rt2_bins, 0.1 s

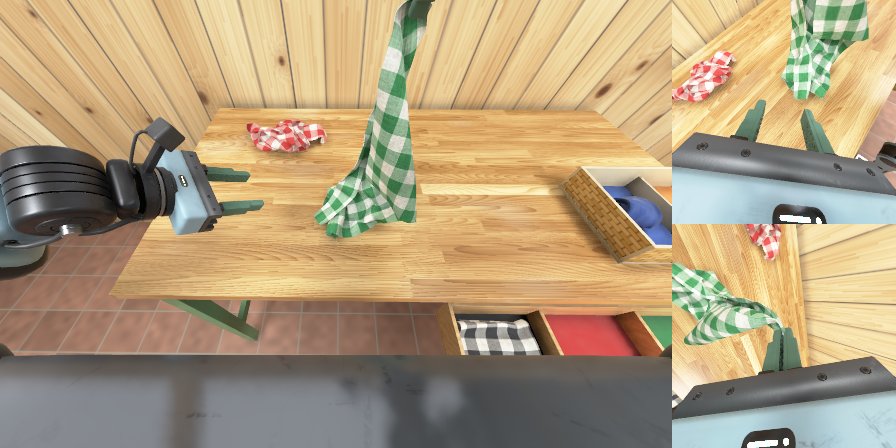R 584 -102 1182, 66 1 -75, 75 4 66, 2. L 475 154 962, 57 -58 -58, -82 -48 -32, 50. Base. Head 0 55. Camera 202 0 1250, 57 0 -82, 0 -100 0

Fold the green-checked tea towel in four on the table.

0 131 128 141 128 118 128 255 131 123 130 117 132 132 139 128 128 128 128 128
